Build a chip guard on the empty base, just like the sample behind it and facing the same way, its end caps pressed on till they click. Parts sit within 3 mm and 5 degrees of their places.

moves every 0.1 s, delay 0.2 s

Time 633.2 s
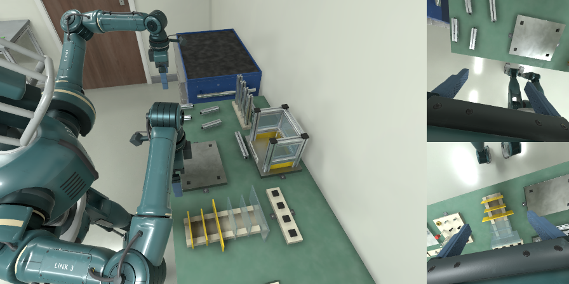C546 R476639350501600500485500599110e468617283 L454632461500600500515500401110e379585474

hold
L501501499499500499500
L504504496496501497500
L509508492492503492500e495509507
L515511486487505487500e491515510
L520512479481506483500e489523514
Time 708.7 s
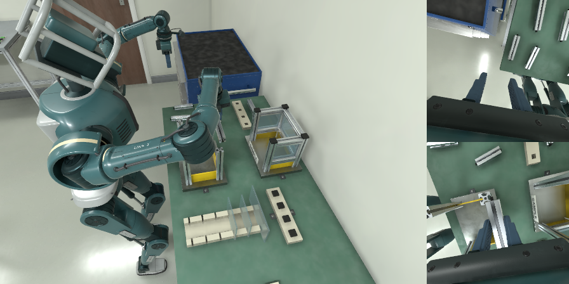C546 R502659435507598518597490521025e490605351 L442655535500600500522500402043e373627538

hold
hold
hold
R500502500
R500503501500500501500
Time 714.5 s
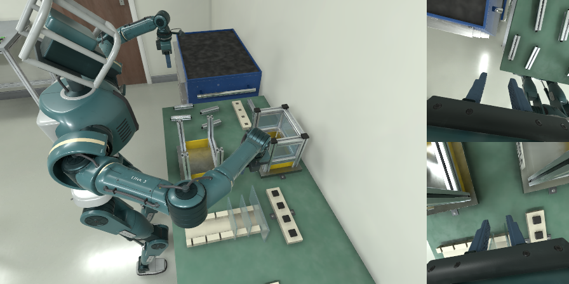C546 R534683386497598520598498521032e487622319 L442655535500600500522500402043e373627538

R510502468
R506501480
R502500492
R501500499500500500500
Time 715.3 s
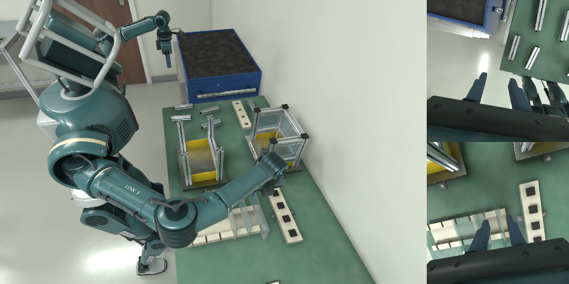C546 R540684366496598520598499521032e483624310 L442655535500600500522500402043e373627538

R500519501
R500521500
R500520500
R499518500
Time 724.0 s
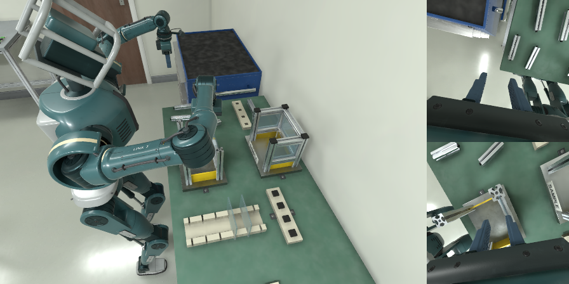C546 R494664434501598520600500496031e490605348 L442655535500600500522500402043e373627538

R485495499499518501505
R485495499499518500500e493484504
R484495499499518500500e493483505
R484495500499518501500e493485506
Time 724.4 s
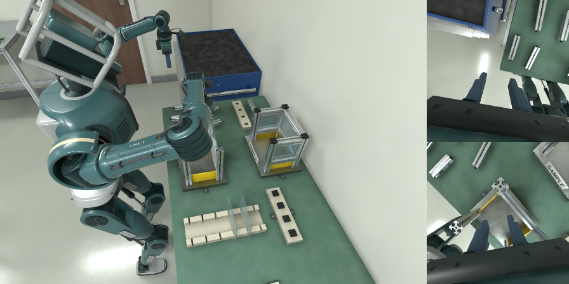C546 R487662433505598518595501468036e488600349 L442655535500600500522500402043e373627538

R485495499499519501505
R485495499499518501500
R485495499499518501503
R485495499499518501500
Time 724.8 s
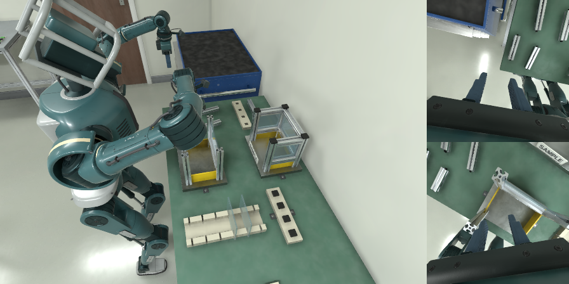C546 R480660433509599514582501442041e485593351 L442655535500600500522500402043e373627538

R485495499499518501500
R484495499499518501500
R484495498499519500505
R484495498499519500500
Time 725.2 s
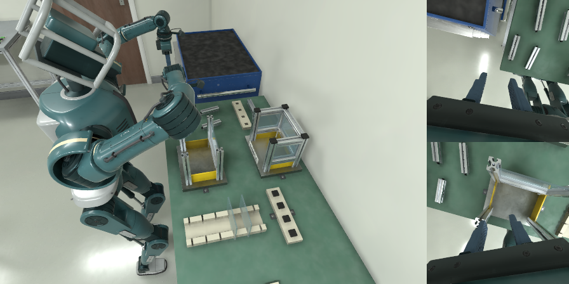C546 R473658432511599510563501422044e481587354 L442655535500600500522500402043e373627538

R485495499499518501500
R487496499500515501500
R491496499500511500500
R495498500500506500500
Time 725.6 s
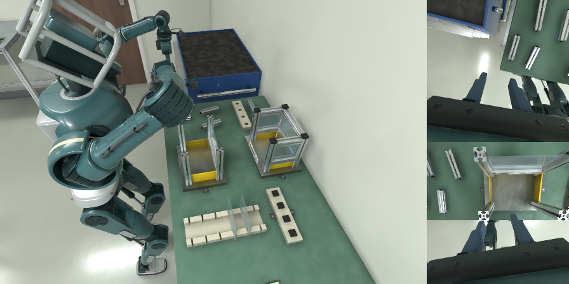C546 R467656432513599506539500408049e477582358 L442655535500600500522500402043e373627538

R498499501500502501504
hold
R500500500
R500500500500500500497
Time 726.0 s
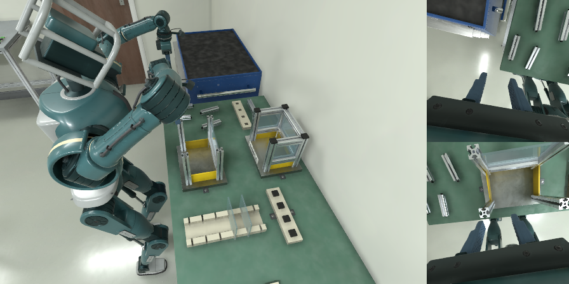C546 R465655431513599505531500405053e475580359 L442655535500600500522500402043e373627538

hold
hold
hold
B500503499
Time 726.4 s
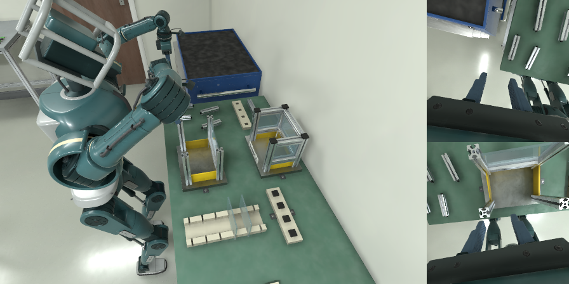C546 R465655431513599505531500405050e475580359 L442655535500600500522500402043e373627538

B501509497
B501517494
R500501501 B502524492
B502529491
B503531490
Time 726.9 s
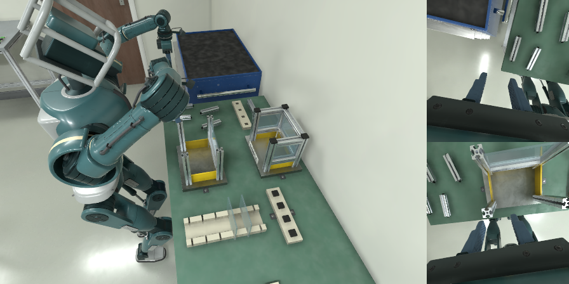C546 R464655434513599505530501405050e474580362 L443655538500600500521500402043e374627541

B503531489
B503530490
B502527491
B501521493
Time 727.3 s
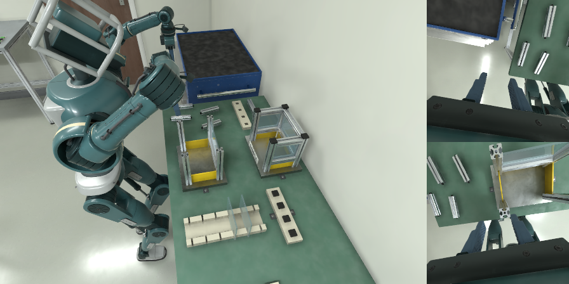C546 R464655445513599504527500404050e472580373 L445655550500600500518500402043e376627555

B501514495
B501507498
hold
hold
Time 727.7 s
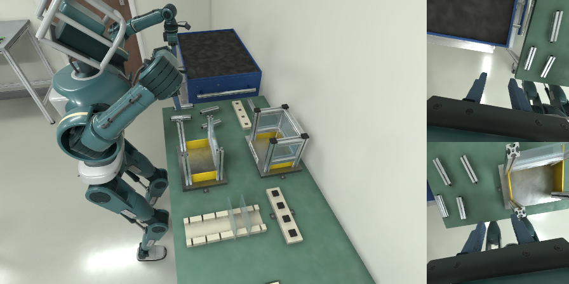C546 R463655454513599504525500403050e469580381 L447655559500600500516500401043e378627565

B500501499
B500503498
B500505498
B500505499
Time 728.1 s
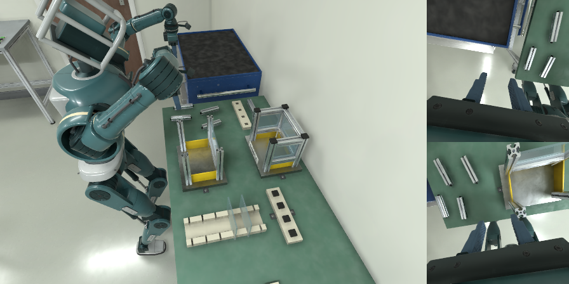C546 R463655454513599504525500403050e469580381 L447655559500600500516500401043e378627566

B501506499
B501507498
B500507497
B500507497
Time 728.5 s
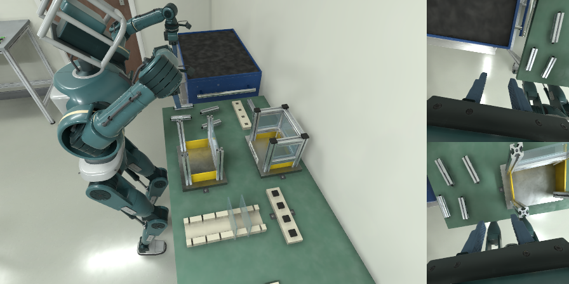C546 R463655456513599504525500403050e469580383 L448655561500600500515500401043e379627568

B501508497
B501509497
B501509497
B501510497
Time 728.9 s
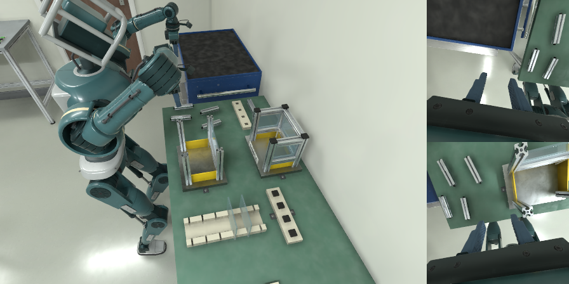C546 R463655458513599504524500403050e468580385 L449655564500600500514500401043e380627571

B501510497
B500510497
B500510497
B501511496
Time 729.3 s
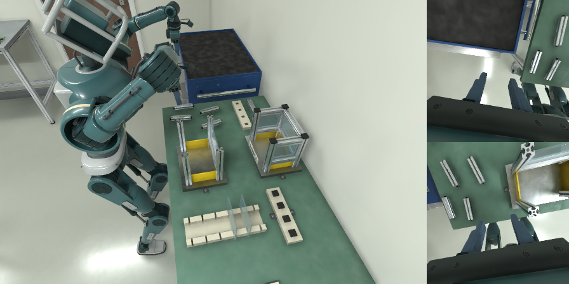C546 R463655462513599504523500403050e468580389 L450655568500600500513500401043e381627576

B501511496
B501511496
B501510497
B501510497
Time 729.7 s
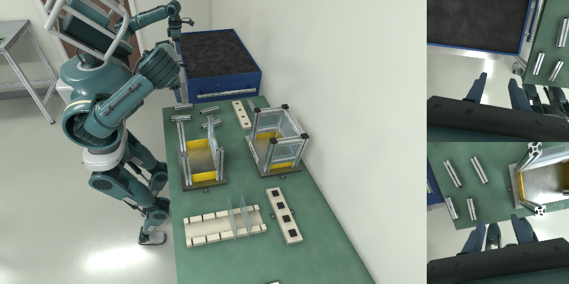C546 R463655466513599503522500402050e467580393 L451655572500600500512500401043e382627581

B501510497
B501509497
B500509497
B500508497
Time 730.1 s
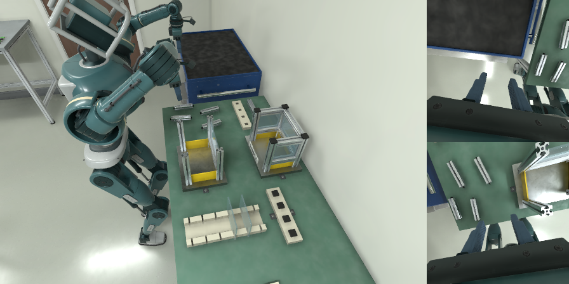C546 R463655470513599503521500402050e466580396 L452655575500600500511500401043e383627585

B501508497
B501507497
B501507498
B500506498
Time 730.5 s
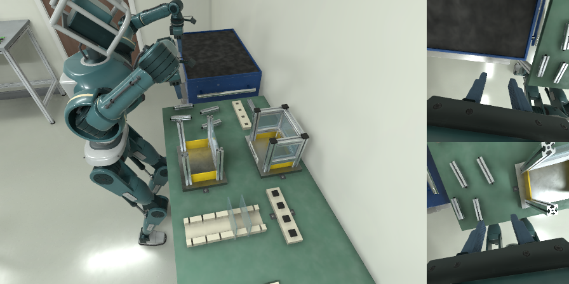C546 R463655473513599503520500402050e465580399 L453655579500600500510500401043e384627589

B500505498
B500504499
B500503499
hold
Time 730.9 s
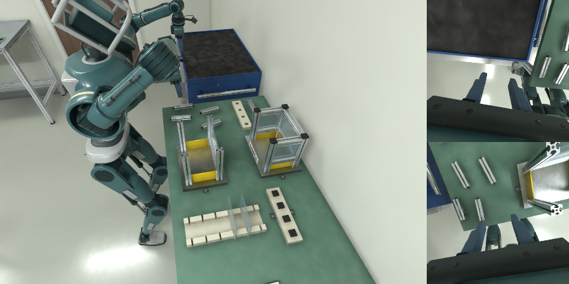C546 R463655475513599503519500402050e465580402 L454655581500600500510500400043e385627592

B500501500
hold
hold
hold
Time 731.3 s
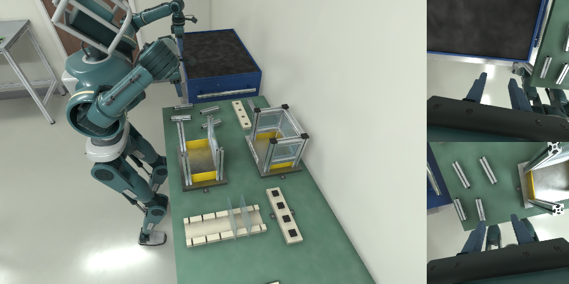C546 R463655476513599503519500402050e465580402 L454655582500600500510500400043e385627593

hold
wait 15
R500510505
R500522510500501500500
R501532516
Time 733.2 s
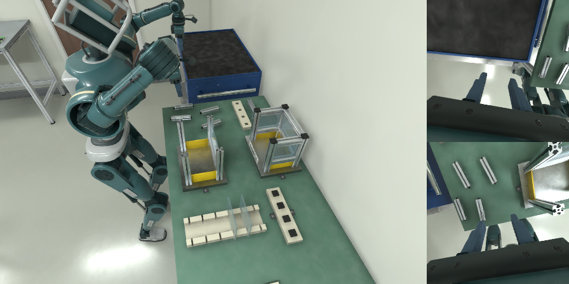C546 R463655476513599503519500402050e465580402 L454655582500600500510500400043e385627593

R500538519500501500500
R500541520500501499500
R500542521500502499500
R500542521
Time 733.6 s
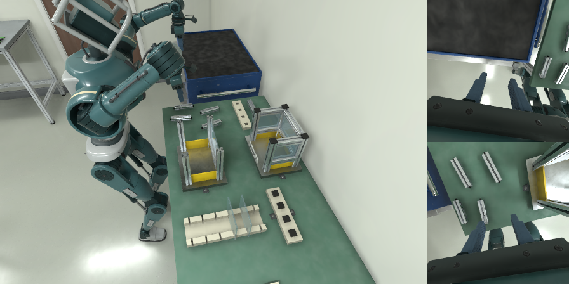C546 R463668482513599502518500402050e468585412 L454655582500600500510500400043e385627593

R500542520501501500500
R501541520501501499500
R501538519500501499500e506534523
R500531516e509537514
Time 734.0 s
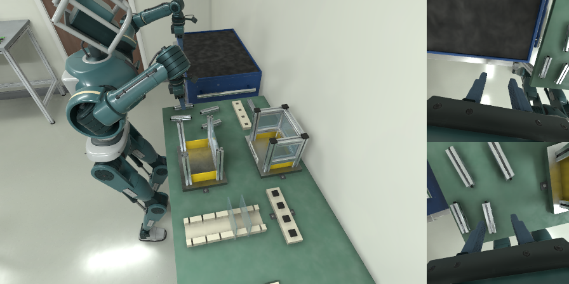C546 R463687491514599502515500401050e470595427 L454655582500600500510500400043e385627593

R500523511501501500500e507530508
R500511505e503514503
Re501505501
hold
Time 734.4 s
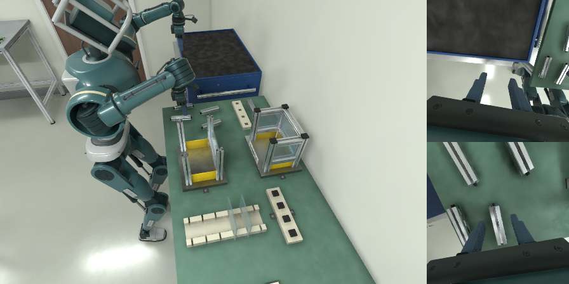C546 R464701498514599502514500401050e472609434 L454655582500600500510500400043e385627593

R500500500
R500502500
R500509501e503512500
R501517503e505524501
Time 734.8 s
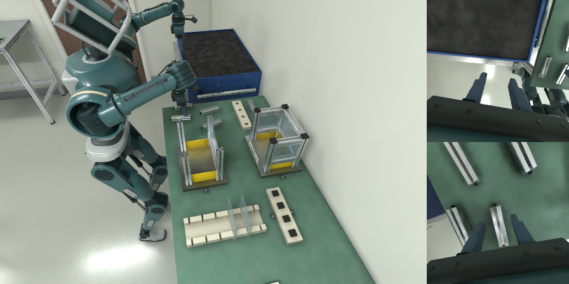C546 R464702499514599502514500401050e473610434 L454655582500600500510500400043e385627593

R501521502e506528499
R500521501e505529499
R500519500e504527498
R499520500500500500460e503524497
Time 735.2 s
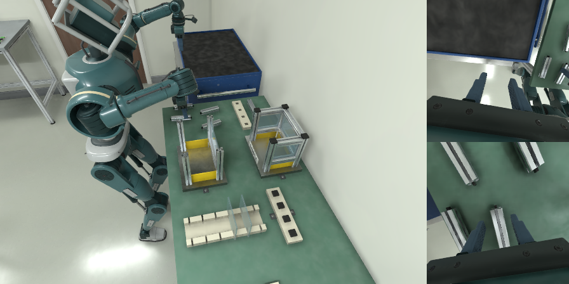C546 R464708500514599502514500401050e475619434 L454655582500600500510500400043e385627593

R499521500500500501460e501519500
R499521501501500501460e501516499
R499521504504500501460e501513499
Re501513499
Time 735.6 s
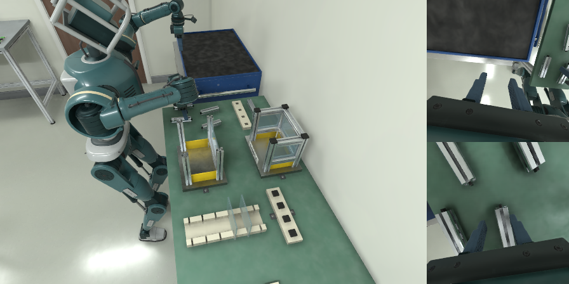C546 R464709498515599499514497401041e476625434 L453655581501600500510500400043e385627593

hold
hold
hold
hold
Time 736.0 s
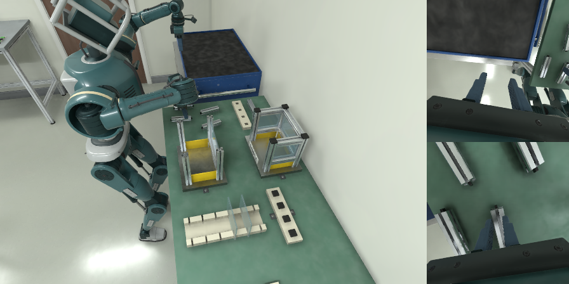C546 R464709499515599499514497401018e476626434 L453655581501600500510500400043e385627593

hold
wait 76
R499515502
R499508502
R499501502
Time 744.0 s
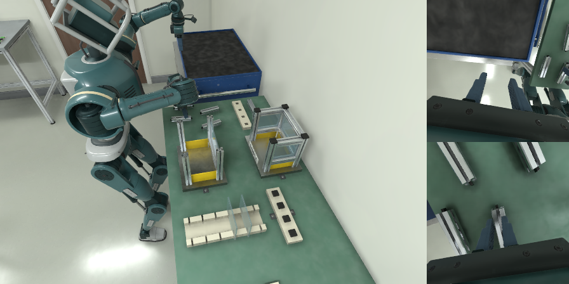C546 R464709499515599500514498401016e476626433 L453655581501600500510500400043e385627593

R500496501501500500540
R501494500501500500540
R500495500501500500540
R500498500500500500540
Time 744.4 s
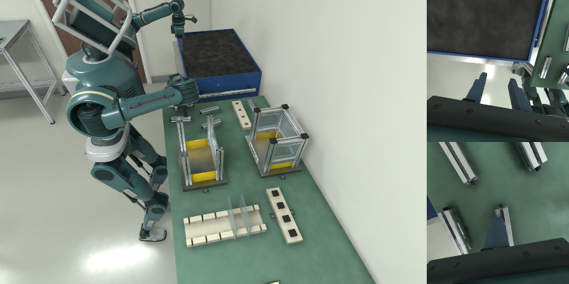C546 R464709500515599501514499401000e476625433 L454655582500600500510500400043e385627593

R500500500500500500532
hold
hold
hold
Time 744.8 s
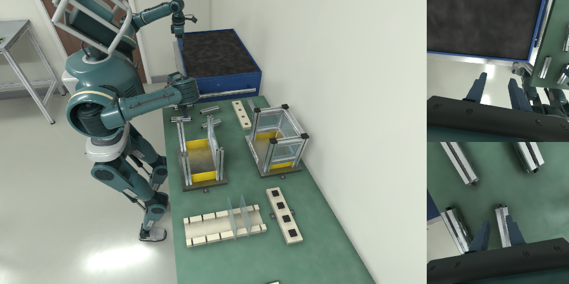C546 R464707500515599502514500401036e476624432 L454655582500600500510500400043e385627593

hold
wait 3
R500502500
hold
hold
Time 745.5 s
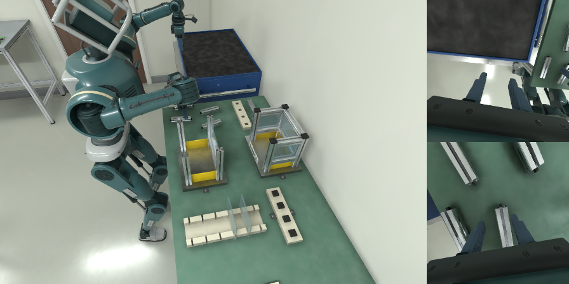C546 R464707500515599502514500401050e476624432 L454655582500600500510500400043e385627593

hold
R501505496500502500500
R502510492500504500500
R501515493
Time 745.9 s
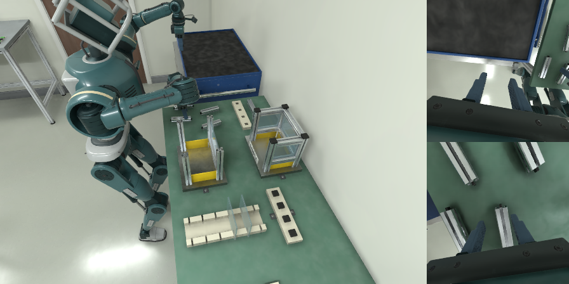C546 R464708499515599502513500401050e476624432 L454655582500600500510500400043e385627593

R500516497
R500511500
hold
hold
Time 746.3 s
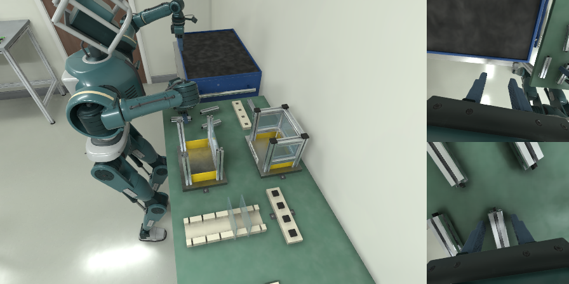C546 R464714497515599501510500401050e477627431 L454655582500600500510500400043e385627593

R500500500500500500460
R500500500500500500460
R500500500500500500460
R500500500500500500460
hold
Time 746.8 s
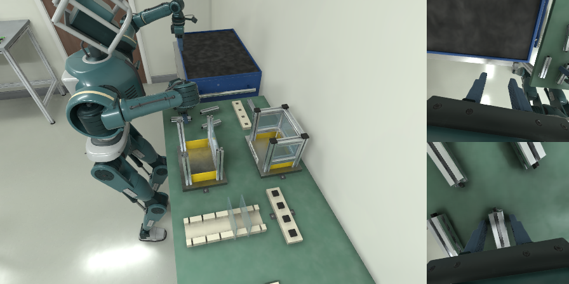C546 R464714497515599502510500401040e477628432 L454655582500600500510500400043e385627593

hold
hold
hold
R501487498
R502474494
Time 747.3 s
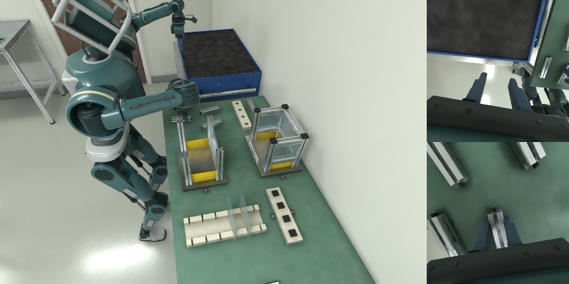C546 R464714497515599502510500401025e477628432 L454655582500600500510500400043e385627593

R506465484
R510462473
R512461467500499500500
R512462465
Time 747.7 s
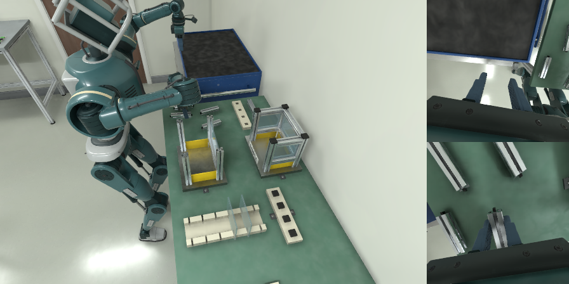C546 R466702492515599502510500401025e478622426 L454655582500600500510500400043e385627593

R511461465499499501500e500474458
R512461466499498501500e496474460
R512462466
R512462466
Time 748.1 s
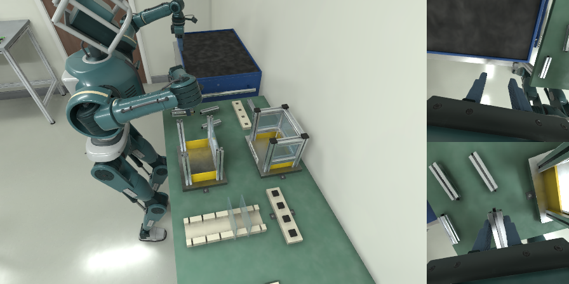C546 R471685477515599502512500401025e480610408 L454655582500600500510500400043e385627593

R512462466500499500500
R512463465
R514473460499499500500
R515484455499498500500
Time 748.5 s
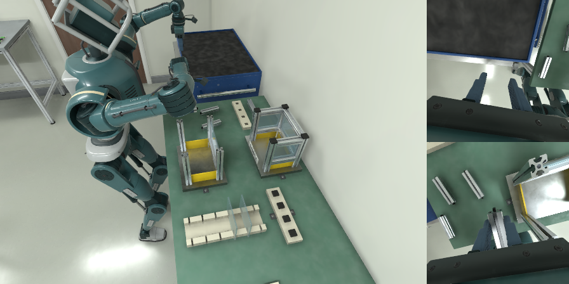C546 R477668462515599503514501401025e476601389 L454655582500600500510500400043e385627593

R516493452
R517498451499499501500
R517500450499498501500
R517500450e474512458
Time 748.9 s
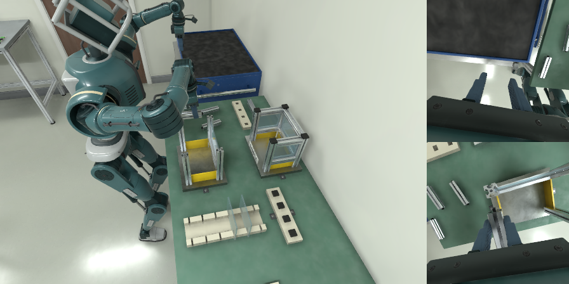C546 R483661442515599503516500401025e469601368 L454655582500600500510500400043e385627593

R517500450500499500500e472512462
R517500450500498500500e472513466
R517500451
R516500453499499500500
